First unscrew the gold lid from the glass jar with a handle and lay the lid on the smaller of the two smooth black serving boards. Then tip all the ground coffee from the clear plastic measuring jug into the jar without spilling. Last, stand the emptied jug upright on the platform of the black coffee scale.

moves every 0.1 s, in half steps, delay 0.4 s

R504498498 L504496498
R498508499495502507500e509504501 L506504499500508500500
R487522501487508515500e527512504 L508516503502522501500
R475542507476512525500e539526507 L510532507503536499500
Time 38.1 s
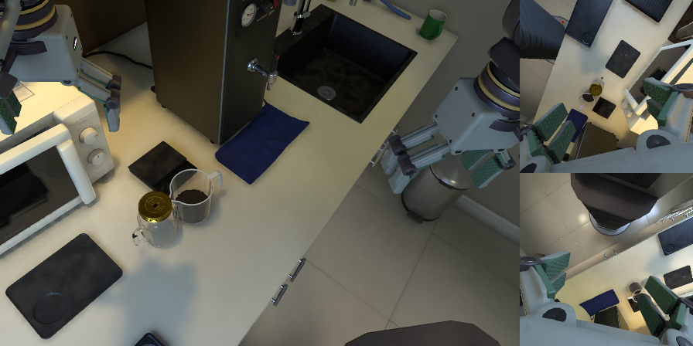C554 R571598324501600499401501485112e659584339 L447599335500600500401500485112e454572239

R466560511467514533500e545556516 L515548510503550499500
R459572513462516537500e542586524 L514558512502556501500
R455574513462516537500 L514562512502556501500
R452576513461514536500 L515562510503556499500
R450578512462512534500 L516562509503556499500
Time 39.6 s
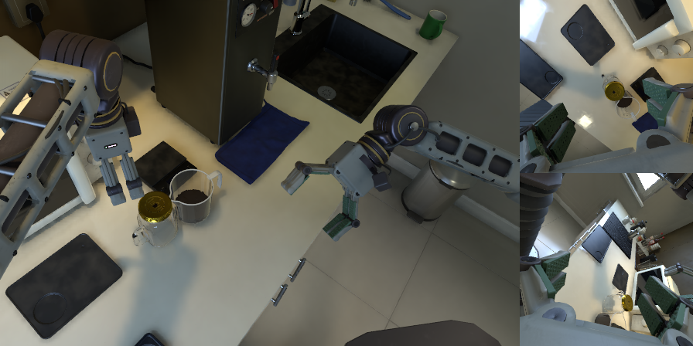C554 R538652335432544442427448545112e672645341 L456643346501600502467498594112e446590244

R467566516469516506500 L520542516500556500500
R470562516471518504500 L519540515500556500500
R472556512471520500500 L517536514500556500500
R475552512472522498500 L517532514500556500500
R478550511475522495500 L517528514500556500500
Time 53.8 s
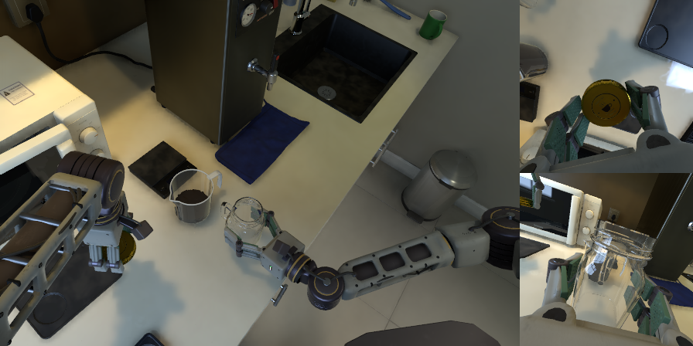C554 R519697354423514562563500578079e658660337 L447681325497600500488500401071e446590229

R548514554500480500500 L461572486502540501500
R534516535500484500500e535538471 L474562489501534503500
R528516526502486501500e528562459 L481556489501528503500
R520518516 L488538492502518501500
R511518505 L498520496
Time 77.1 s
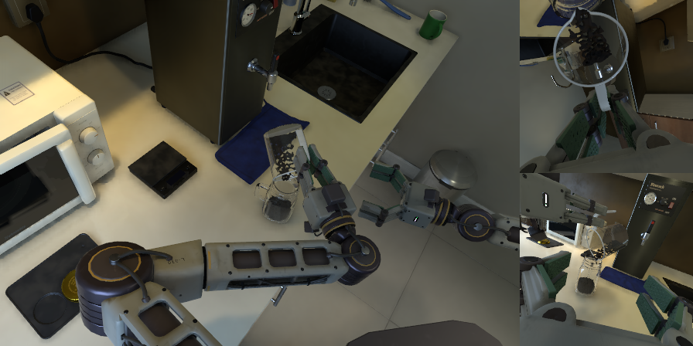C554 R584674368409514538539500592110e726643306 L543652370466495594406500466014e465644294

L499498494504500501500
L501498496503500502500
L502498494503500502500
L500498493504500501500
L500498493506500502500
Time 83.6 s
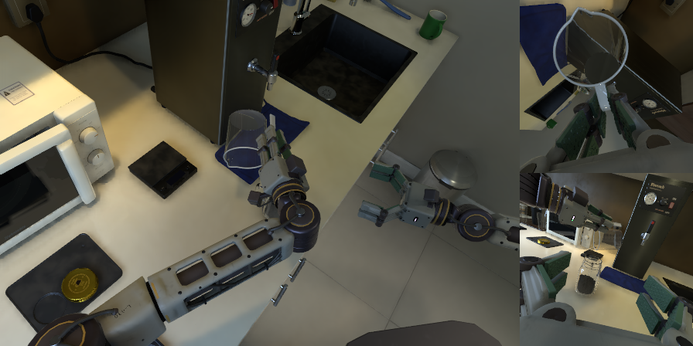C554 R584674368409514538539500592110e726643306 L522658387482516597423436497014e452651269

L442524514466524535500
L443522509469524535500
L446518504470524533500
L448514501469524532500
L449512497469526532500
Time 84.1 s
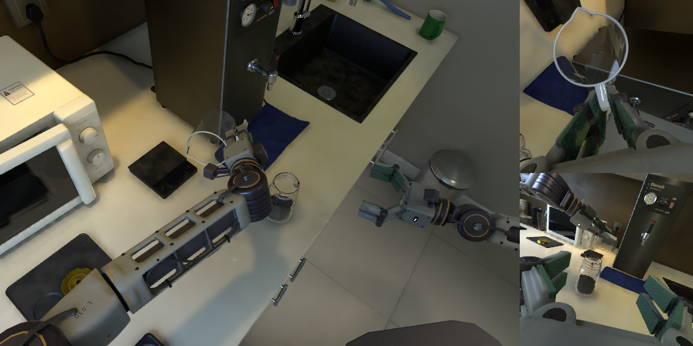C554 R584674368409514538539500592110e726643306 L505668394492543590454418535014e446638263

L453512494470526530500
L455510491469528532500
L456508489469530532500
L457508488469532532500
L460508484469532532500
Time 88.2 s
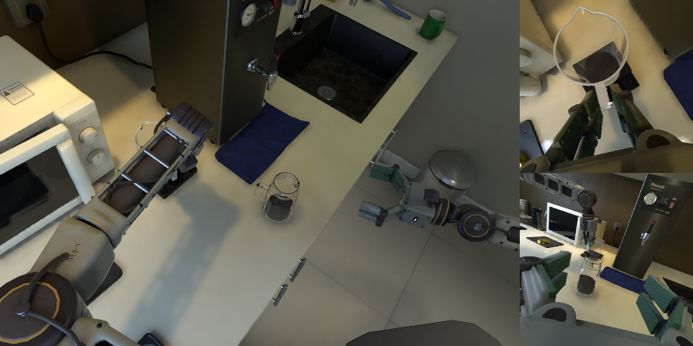C554 R584674368409514538539500592110e726643306 L470691388478593528578500562044e450628276

L506472492
L509450487500500500507
L514434483
L514424483500500500505
L513424485
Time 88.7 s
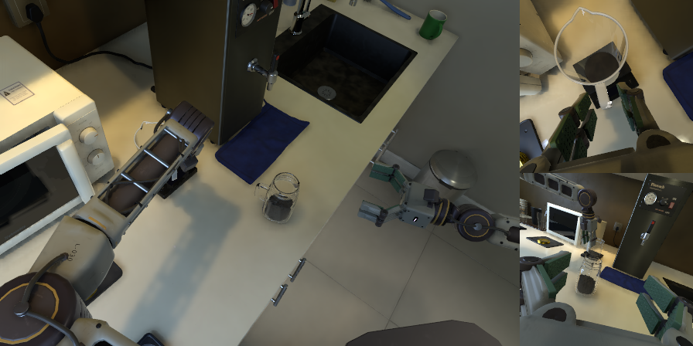C554 R584674368409514538539500592110e726643306 L470688387478593528578500562049e449627275

L512422486e502474508
L512422486
L508432488
L507446490
L505466493499500502505
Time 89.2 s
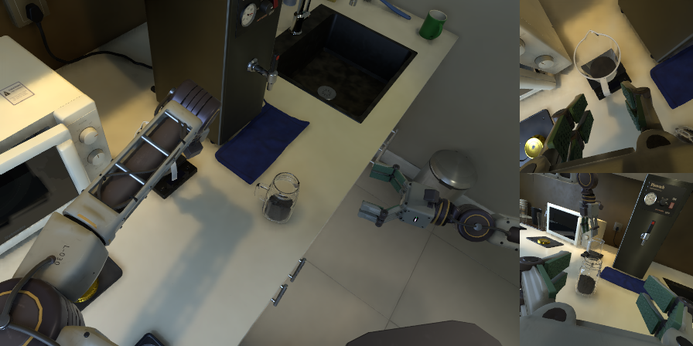C554 R584674368409514538539500592110e726643306 L474669383478593528578500562058e448622273

L504484498
hold
L501498498500498500496
hold
hold
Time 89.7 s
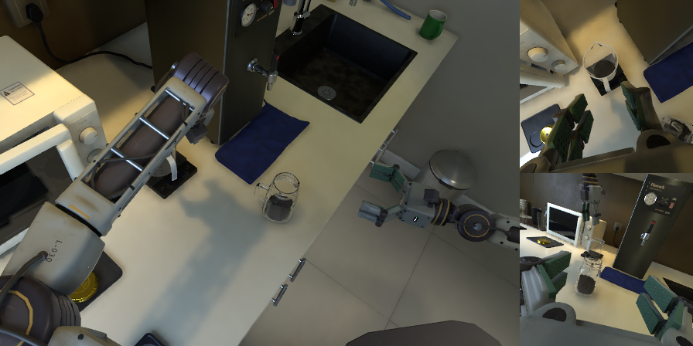C554 R584674368409514538539500592110e726643306 L475657381477593528579500562063e448619273

hold
hold
L528504495498510499513
L561512493498518496532
L592514490495526497500
L612512485493532495525e516502533
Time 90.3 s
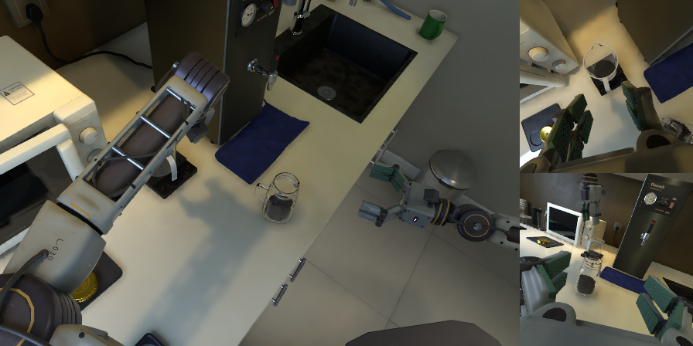C554 R584674368409514538539500592110e726643306 L475657381477593528578500563059e448619273

L621510483495528497500e520500538
L619508482495522497504e526502547
L622510482495518497500e531504553
Re498504503 L622512482495516497500e536504557
Re498504503 L619516482494518498500
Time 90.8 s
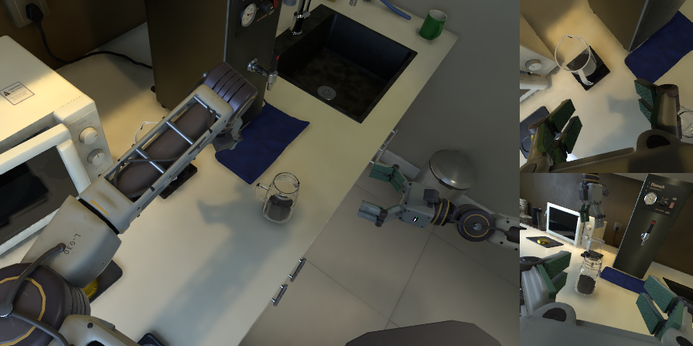C554 R584674368409514538539500592110e726643306 L497661379486595528590500544101e451620280

Re498502503 L612520485494520498500
L586522491495520497500
L555526494497518498500
L524516497498512499500
L504502498
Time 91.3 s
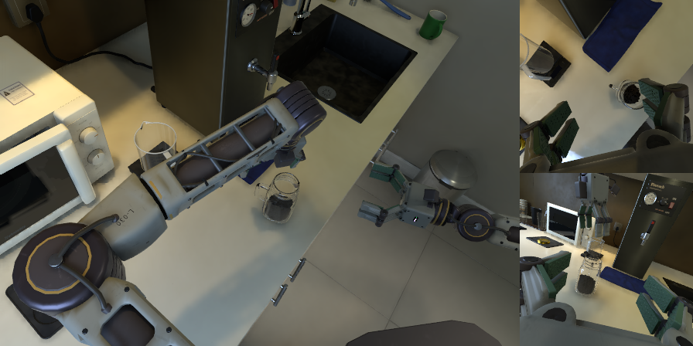C554 R584674368409514538539500592110e726643306 L530665374492597525596501527104e461621294

hold
hold
hold
hold
hold
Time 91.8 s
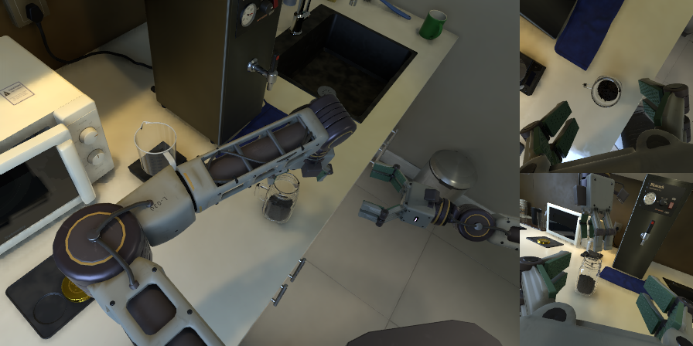C554 R584674368409514538539500592110e726643306 L541670374496597523599501517104e464622298

L497498498
hold
hold
hold
L500508500500500500495
L499520502500500500486
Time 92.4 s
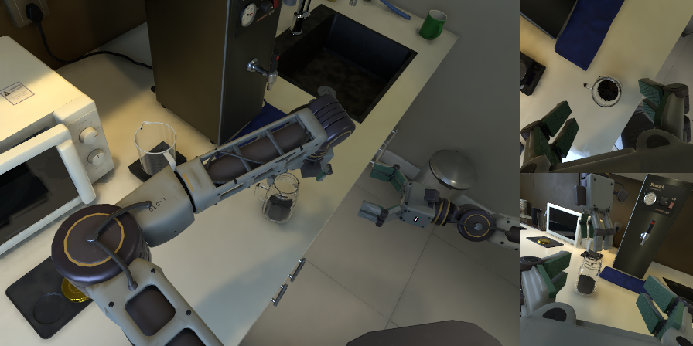C554 R584674368409514538539500592110e726643306 L540670374496597523599500517104e464623298

L501534503
L499542504500500500497
L498544503
L498540503
L498532503
L499522502
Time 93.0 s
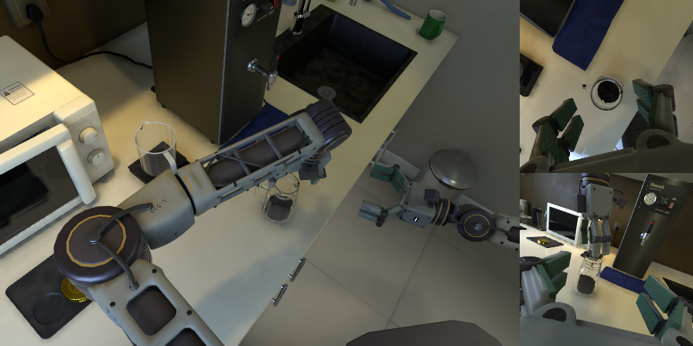C554 R584674368409514538539500592110e726643306 L540676375496597523599500517088e465626298

L500512500
hold
hold
L499496497500500500463
hold
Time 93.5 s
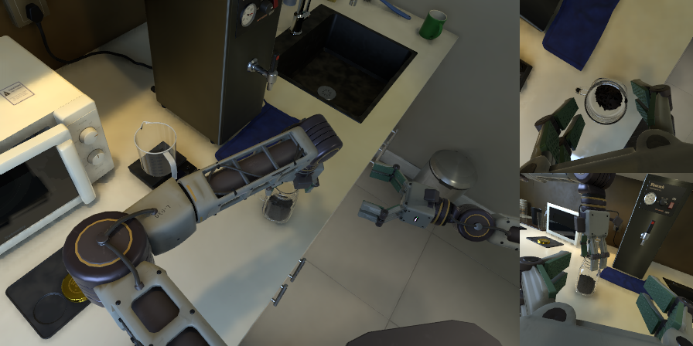C554 R584674368409514538539500592110e726643306 L540686377496597523599500517086e465629298

hold
hold
hold
hold
hold
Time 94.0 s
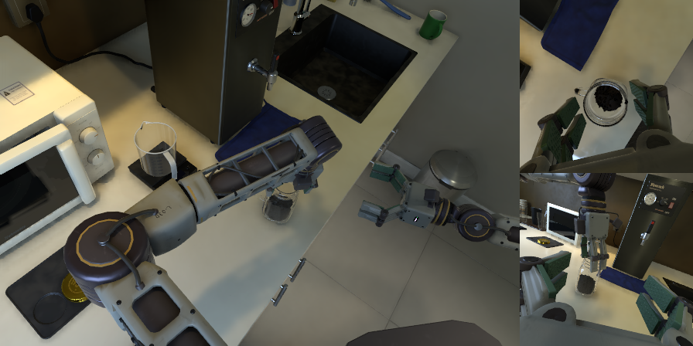C554 R584674368409514538539500592110e726643306 L540686377496597523599500517067e465629298

hold
L486480493500498500500
L467464487500492500500
L444456483503476499500
L427458476502462501500e467480463
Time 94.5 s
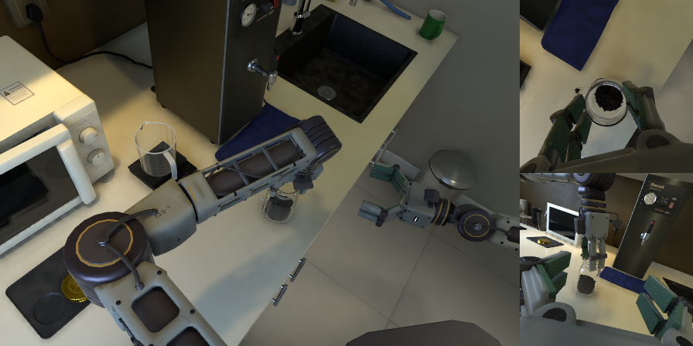C554 R584674368409514538539500592110e726643306 L540686377496597523599500517062e465629298

L413466472500458500500e466482457
L404476470500456500500e463488448
L404484470500458500500
L402488469499460502500
L401494468499462502500
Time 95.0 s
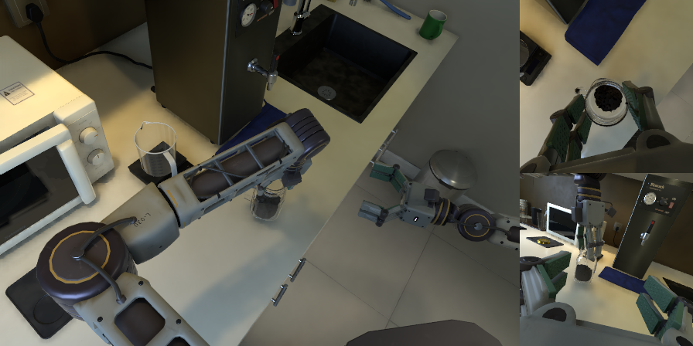C554 R584674368409514538539500592110e726643306 L526678373491597522593500537062e457625288

L404496470499464502500
L404502470499462502500
L404508470500460500500
L408514471500458500500
L419518473501460503500
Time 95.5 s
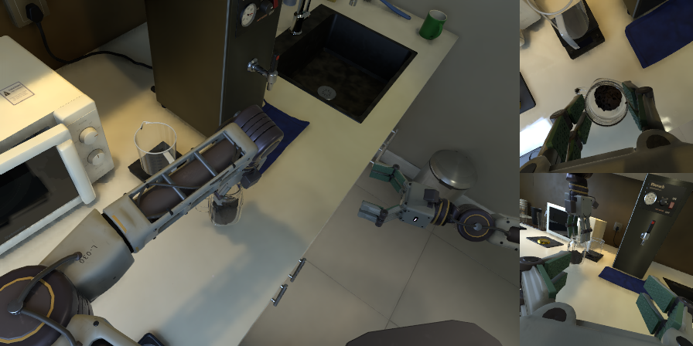C554 R584674368409514538539500592110e726643306 L498676365484597517572500570062e448624272

L437522479501468503500e495498482
L452524484499476502500
L472518491
L488514492500496500500
L498504496
